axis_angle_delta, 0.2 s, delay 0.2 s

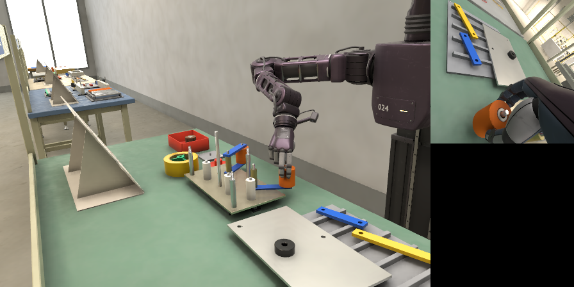R 415 -92 75, 3 -1 -100, 70 71 1, 36, tips 13 14 104, 21 63 105, 4 62 105, -8 35 47, -18 35 43. Base. Camera 968 615 445, -42 -86 -30, -89 46 -7

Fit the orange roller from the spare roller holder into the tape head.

position: 0.0 0.0 -0.2; rotation: 0.64 -0.77 0.04 0.1; gripper: 2.9; thumb: 0.0 -0.1 0.0; index: 0.0 0.0 0.0; middle: 0.1 -0.1 0.0; ring: 0.0 0.0 0.0; little: 0.0 0.0 0.0
base: 0.0 0.0 0.0
